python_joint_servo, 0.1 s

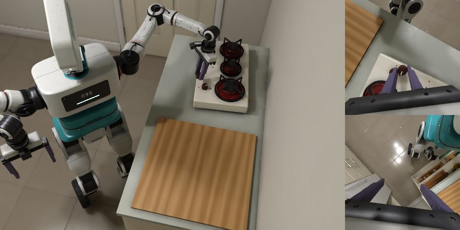R joints -6 130 30 117 -45 88 -141, 330 -291 283, 0 0 -100, 0 100 0, 128. L joints 76 132 -76 104 -71 96 -119, 125 588 133, -1 -18 -98, -100 7 -1, 33. Torso joints 356. Base. Camera 1138 -163 1452, -52 30 -80, 50 87 0
right.servo_j([-0.104, 2.274, 0.529, 2.036, -0.786, 1.544, -2.455])
right.gripper.move(0.128)
left.servo_j([1.335, 2.295, -1.335, 1.822, -1.243, 1.675, -2.085])
left.gripper.move(0.033)
torso.move(0.356)
base.move(0.000, 0.000, 0.000)

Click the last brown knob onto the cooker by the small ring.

right.servo_j([-0.105, 2.275, 0.530, 2.035, -0.786, 1.544, -2.455])
left.servo_j([1.339, 2.304, -1.372, 1.669, -1.282, 1.692, -2.279])
left.gripper.move(0.022)
